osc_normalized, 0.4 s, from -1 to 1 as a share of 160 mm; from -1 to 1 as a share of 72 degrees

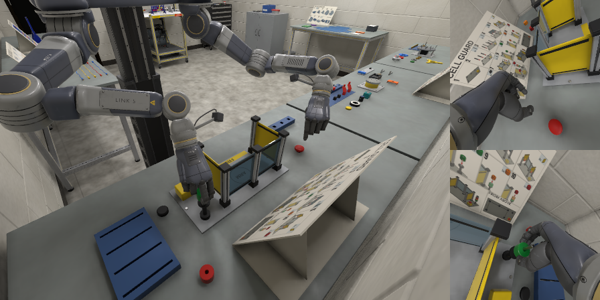R 550 -114 122, 0 0 -100, 97 -25 0, 28, tips 15 24 124, 24 67 126, 6 68 125, -10 43 56, -22 41 51. L 576 333 134, 0 0 -100, -50 86 0, 17, tips 15 -25 124, 15 -69 125, 6 -44 74, -10 -40 66, -21 -39 60. Base. Camera 875 -306 568, -60 50 -63, 64 77 0

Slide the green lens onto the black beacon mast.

[-0.001, -0.001, -0.115, 0.000, 0.000, 0.000, 0.73, 0.000, 0.000, 0.000, 0.000, 0.000, 0.000, 0.000, 0.000, 0.000, 0.000, 0.000, 0.000, 0.000, 0.000, 0.000, 0.000, 0.000, 0.000, 0.000, 0.000, 0.000, 0.66, 0.000, 0.000, 0.000, 0.000, 0.000, 0.000, 0.000, 0.000, 0.000, 0.000, 0.000, 0.000, 0.000, 0.000, 0.000, 0.000, 0.000, 0.000]
